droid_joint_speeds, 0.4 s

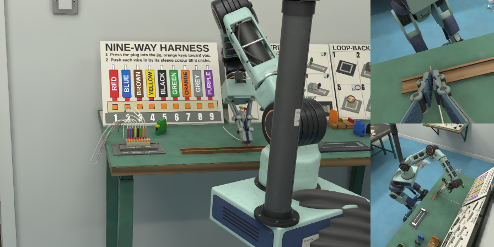R joints 3 49 -34 82 15 95 -20, 389 -178 41, -60 22 -77, 34 94 0, 5. Torso joints 228. Base. Camera -752 818 520, 79 -54 -28, -55 -83 5

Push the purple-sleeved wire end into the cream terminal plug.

[-0.09, -0.60, 0.11, 0.29, 0.01, -0.22, -0.48, 1.00, 0.000, 0.000, 0.000, 0.000]
